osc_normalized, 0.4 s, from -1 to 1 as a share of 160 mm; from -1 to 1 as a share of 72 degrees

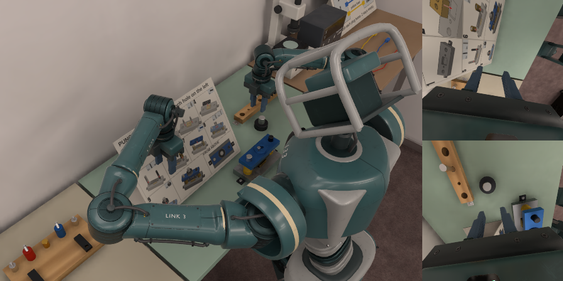R 459 -250 139, -1 1 -100, -100 -8 1, 34. L 396 219 231, 1 0 -100, -100 -8 -1, 44. Base. Camera -219 629 1066, 51 -49 -71, -68 -73 1

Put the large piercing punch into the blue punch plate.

[0.391, -0.401, -0.051, 0.000, 0.000, 0.000, 0.39, 0.000, 0.000, 0.000, 0.000, 0.000, 0.000, 0.20, 0.000, 0.000, 0.000]
